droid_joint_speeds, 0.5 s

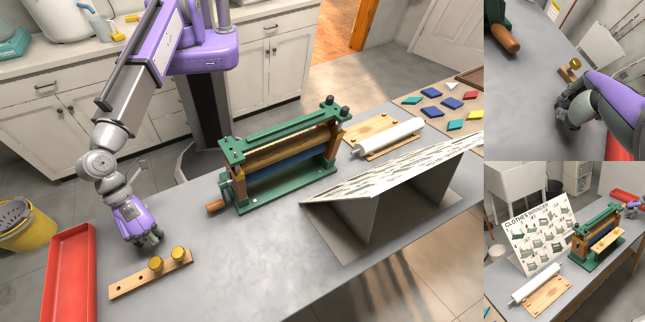R joints 10 77 165 33 -55 -62, 748 -30 26, 0 0 -100, 79 62 0, 11, tips 15 35 121, 24 61 122, 6 62 123, -8 29 64, -17 31 57. Torso joints 654. Base. Camera 991 240 586, -65 -4 -76, 2 100 -7

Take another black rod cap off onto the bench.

[0.00, -0.01, 0.002, 0.00, 0.01, -0.01, 1.00, -0.005, -0.028, 0.015, 0.002, 0.012, 0.005, 0.001, 0.016, 0.008, 0.000, 0.000, 0.000, 0.000, 0.000, 0.000, 0.000, 0.000, 0.000, 0.000]
